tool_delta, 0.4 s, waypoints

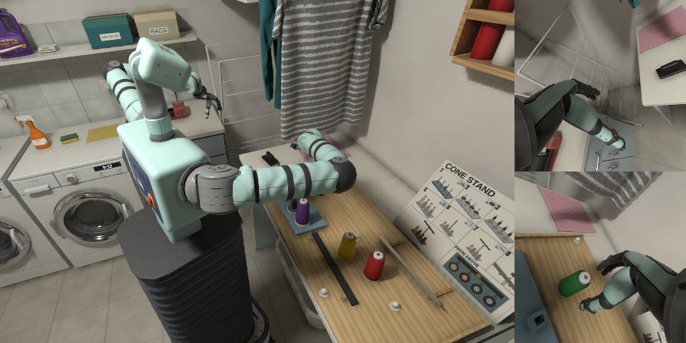R 219 693 920, -1 100 0, 73 1 68, 60, tips 13 3 105, 20 75 106, 6 75 105. L -244 571 1248, 0 100 0, -54 0 -84, 81, tips 13 10 103, 18 -89 104, 3 -90 105. Base. Camera 861, -3 60 80, 100 6 0

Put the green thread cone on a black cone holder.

R509526518499500509501t500500500i500500500m500500500 L500500500500500500500t500500500
